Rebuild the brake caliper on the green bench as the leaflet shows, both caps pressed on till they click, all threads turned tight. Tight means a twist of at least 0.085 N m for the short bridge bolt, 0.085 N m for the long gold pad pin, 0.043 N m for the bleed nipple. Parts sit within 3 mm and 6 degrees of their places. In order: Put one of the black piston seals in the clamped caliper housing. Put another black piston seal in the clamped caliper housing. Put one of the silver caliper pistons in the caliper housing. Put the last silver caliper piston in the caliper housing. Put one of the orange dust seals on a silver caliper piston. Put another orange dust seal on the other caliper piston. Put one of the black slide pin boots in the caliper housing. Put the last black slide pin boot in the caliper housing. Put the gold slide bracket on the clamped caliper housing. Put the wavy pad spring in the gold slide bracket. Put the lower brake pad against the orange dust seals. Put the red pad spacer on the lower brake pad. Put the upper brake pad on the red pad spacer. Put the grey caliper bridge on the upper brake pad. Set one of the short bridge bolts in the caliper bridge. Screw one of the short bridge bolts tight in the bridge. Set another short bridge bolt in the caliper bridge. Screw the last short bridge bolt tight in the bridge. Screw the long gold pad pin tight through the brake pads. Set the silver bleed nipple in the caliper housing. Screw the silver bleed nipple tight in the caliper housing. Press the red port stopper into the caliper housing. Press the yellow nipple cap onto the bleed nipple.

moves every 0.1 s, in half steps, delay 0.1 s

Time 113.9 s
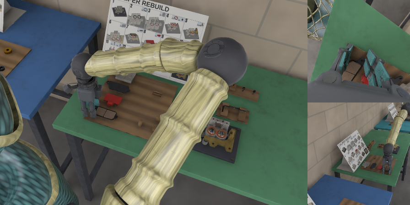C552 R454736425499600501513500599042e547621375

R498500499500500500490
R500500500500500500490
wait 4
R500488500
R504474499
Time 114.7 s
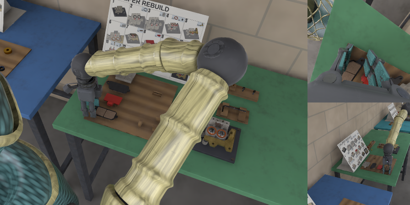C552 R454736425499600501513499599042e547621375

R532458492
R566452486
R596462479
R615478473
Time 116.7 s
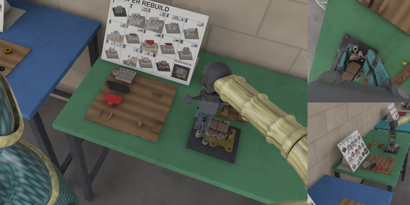C552 R559719403499600500514500599042e599634293

hold
R500498500
hold
hold
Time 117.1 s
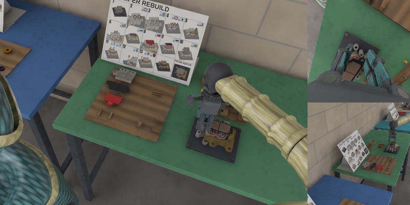C552 R559719403500600500514500599042e599634293

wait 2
R500500500
R500504500
R498506499
R497508501
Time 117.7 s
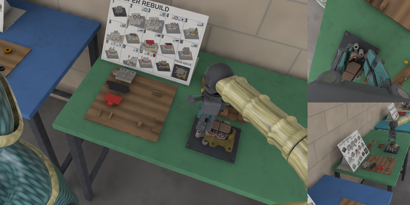C552 R559720403500600500514500599042e599634293

R497508501
R498506499
R498508499
R498510499
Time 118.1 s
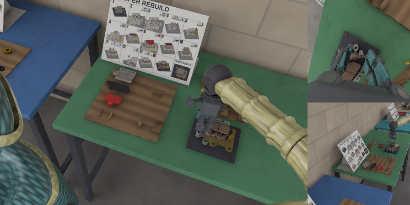C552 R559721403500600500514500599042e599635293

R498510499
R500508500501498498500
R500510500
R498510499e505514497
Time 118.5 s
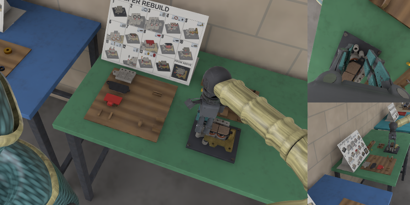C552 R559724403501600500514500599042e600635294

R498508499e505512497
R500506500e502506501
R499506502500500500500e501504503
R497506501e501504503
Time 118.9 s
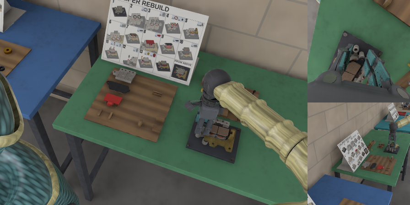C552 R559726403500600500514500599042e600637294

R500506500
R500504500
R500502500
hold
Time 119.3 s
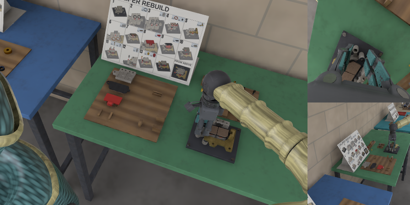C552 R559727403500600501514499599042e601638294

hold
R498500499500500500510
R498500499500500500506
R500500500
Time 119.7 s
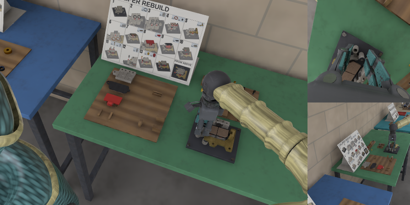C552 R559727403500600501514499599051e601638294

hold
hold
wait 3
R496500501
hold
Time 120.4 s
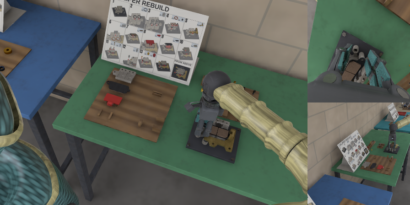C552 R559727403500600501514499599048e601638294

hold
hold
R500472500
R493448502
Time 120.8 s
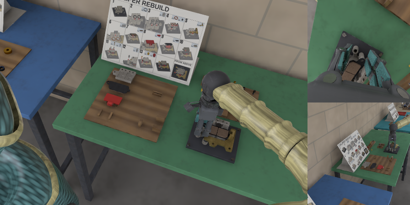C552 R559725403500600501514499599048e600637294

R462450513500502500500
R426472526500504500494
R404494535500506500500
R394508538500508500494
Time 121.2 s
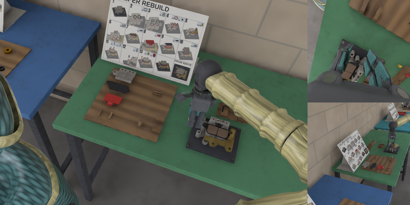C552 R546719408500600501516499599042e597631302

R391514537500508500500
R391514537500506500495
R390516539499506502500
R390516539501508503495
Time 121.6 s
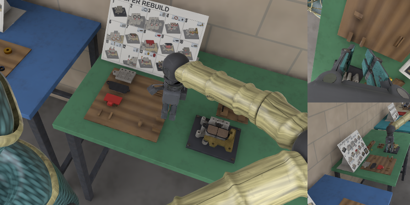C552 R522722415501600500522500598033e588624323

R390514539501508503500
R391514537500506500492
R388516538500506500500
R390516539501508503500
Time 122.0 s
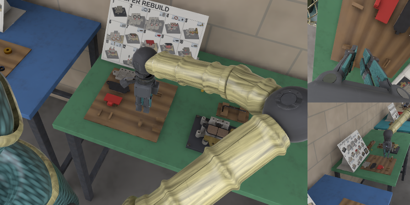C552 R502725423501600500526500597019e579621339

R397514535501508503500
R408512530502506501500
R431510523502504501500
R454506518
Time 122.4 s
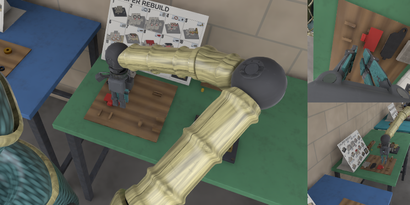C552 R479728430501600500531500595019e562619360

R478502509
hold
hold
hold
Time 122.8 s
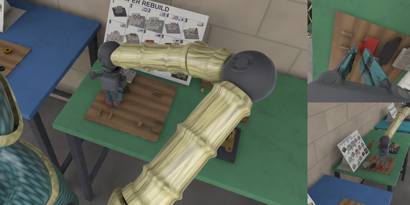C552 R476728431500600500531500595019e560619363

hold
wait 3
R494506498504502499500
R489512496509502499500
R491516497507500498500
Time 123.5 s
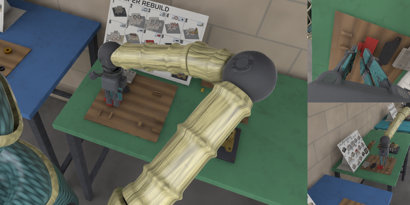C552 R476729431500600502532498595019e560619363

R496520499
R500522500
R500520500
R500512500
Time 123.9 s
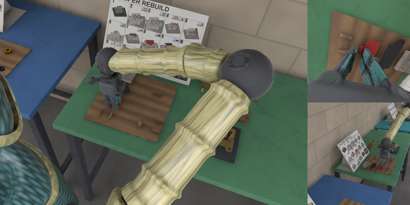C552 R475734431501600505532495595019e559620364

hold
hold
R498500499500500500480
hold
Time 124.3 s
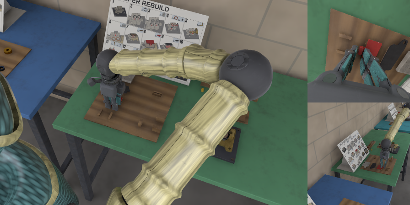C552 R475735431501600505532495595016e559620365

hold
hold
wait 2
R500486500
R505472497
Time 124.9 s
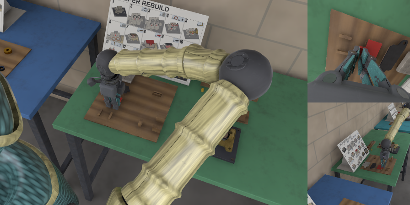C552 R475734431501600504532495595009e559620364

R530458487
R561452476
R592460463498500499500
R609476457
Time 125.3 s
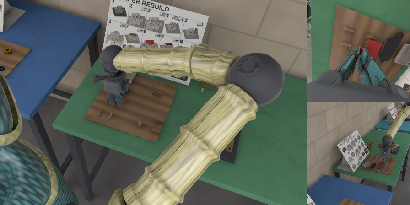C552 R484725427501600505532495595009e568616351

R615486452496502499500
R617486453
R618488451
R620488452497500501500e565532389
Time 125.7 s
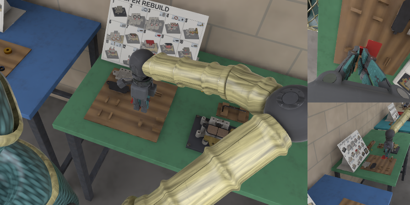C552 R509722417501600504532496595009e583619328

R617488453496500501500
R619488453
R617486453
R617486453496502499500
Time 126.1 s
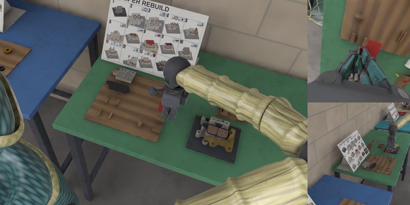C552 R531720408500600502533498595009e592625310

R619486453
R619488453
R613490453
R603492458496500499500e516540427
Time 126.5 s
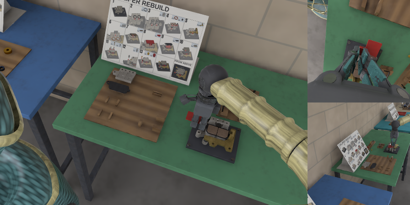C552 R557717398499600501533499594009e599632287

R575504470
R546516484
R519512494
R504502499
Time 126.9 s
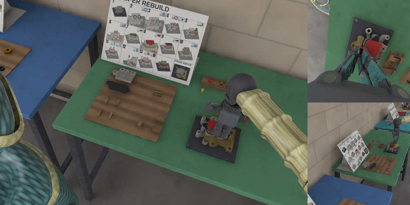C552 R574718391499600500533500594009e602640275

hold
hold
hold
hold
R497498501
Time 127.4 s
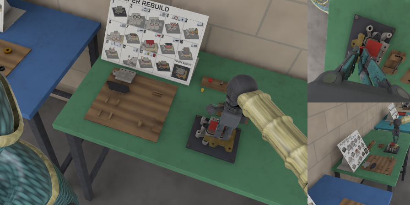C552 R575718391500600500533500594009e602640275

hold
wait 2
R498500499
R498506499
R498510499503502499500
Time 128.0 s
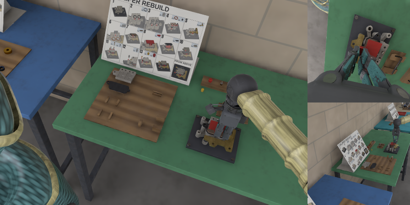C552 R574718391500600500533500594009e602640276

R498510499
R498510499
R497510501
R497510501
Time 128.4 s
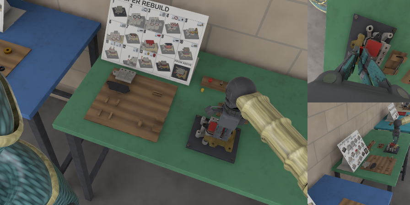C552 R574721391500600501534499594009e602641276

R498508499
R498506499
R500506500500500500510
R500504500500500500509
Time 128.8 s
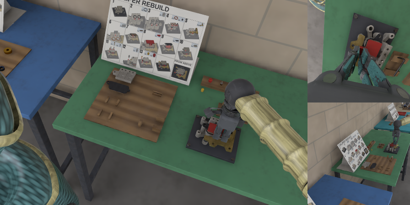C552 R574723391500600501534499594009e602641276

hold
hold
R497498501
hold
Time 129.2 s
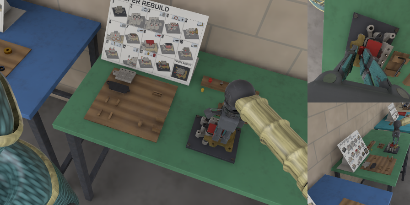C552 R574723391500600501534499594018e602641276

hold
R498498499
R498486499
R494472504
R468468519500498500500
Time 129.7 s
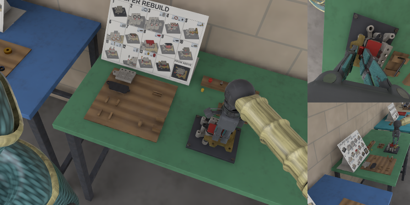C552 R574721391500600501534499594018e602640276

R439474538
R415490554500496500500
R401504562500494500507
R397512562500494500500
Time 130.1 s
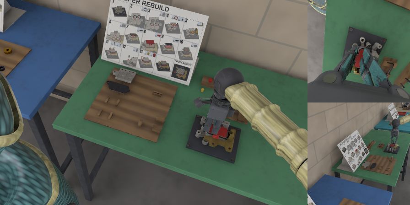C552 R560717400500600501532499595018e598631292

R399512563500494500500
R399512563502494501500
R397512562501494503507e468484603
R397512562501494503500e463488604
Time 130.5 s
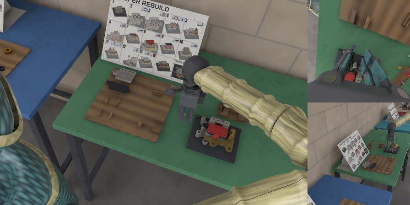C552 R538720413501600500527499596028e591625315

R398512565502494501500e456488606
R399510563502494501500
R397510562501494503508
R397512562
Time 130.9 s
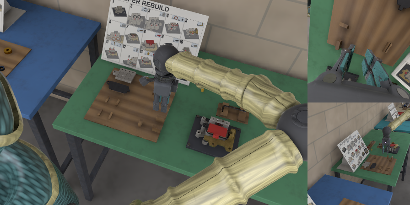C552 R516723426501600500523500597035e580622338

R398512565502494501500
R398512565502494501500
R399512563502494501509
R399512563502494501500
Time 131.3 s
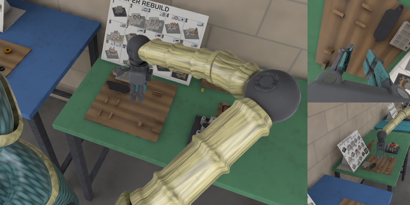C552 R494725440500600500519500598043e566623359

R399510563502494501500
R404510561500494500500
R412510555
R434508541502496501500
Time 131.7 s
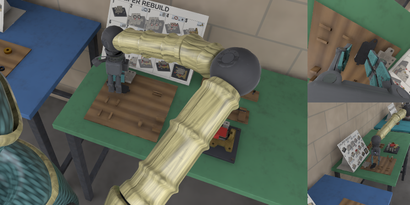C552 R475727451501600500515500599049e553625373

R457506528
R480500515
hold
hold
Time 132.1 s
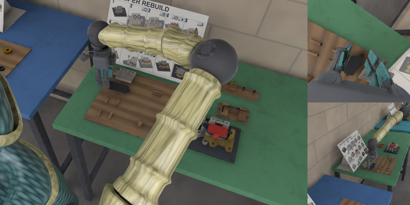C552 R464729458501600500513500599049e545627381

hold
hold
hold
R502500501
hold
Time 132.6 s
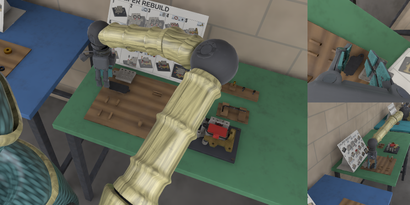C552 R464729458500600500513500599049e545627380

hold
hold
R500512500499500502500
R501522498
R501524498
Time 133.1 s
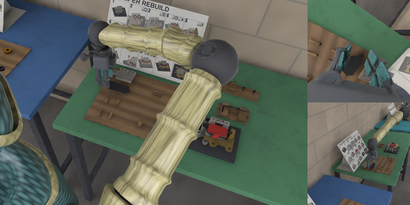C552 R464730458500600500513500599049e545628381

R500518500
R500514500
R500514500
hold
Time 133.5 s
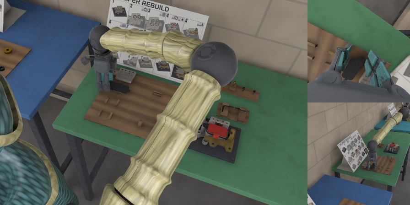C552 R465734458499600500513500599049e545630382

hold
R498500499500498500460
R500500500500498500460
R500500500500500500460
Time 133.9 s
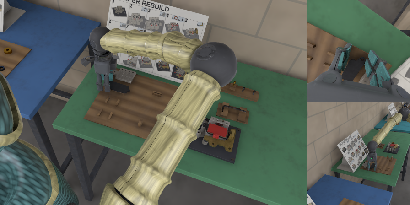C552 R464735458499600500513500599042e545631382

R500500500500500500490
R498500499500500500490
R500500500500500500490
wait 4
R500486500
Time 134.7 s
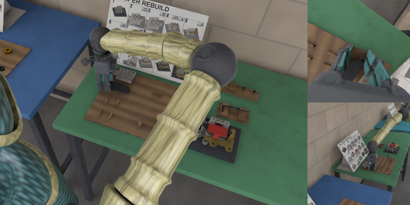C552 R465735458499600500513500599042e545631382

R503472497
R522456486
R547448472
R576456456501502503500
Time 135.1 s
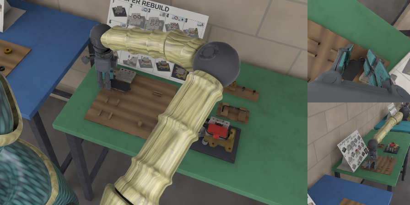C552 R466730457499600500513500599042e547628379

R594472445
R600482441
R600484441
R602484441497502501500
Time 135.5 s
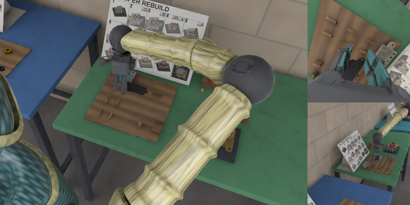C552 R488723444498600502513499599042e568624358

R602484441
R602486441499500502500
R603484439
R603484439500502500500
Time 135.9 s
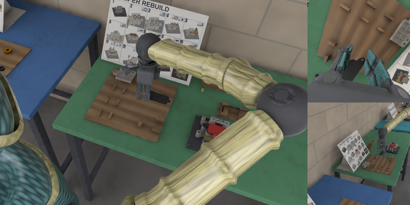C552 R510719432496600502514499599042e583625336

R602484441
R602486441
R602486441497500501500
R602484441
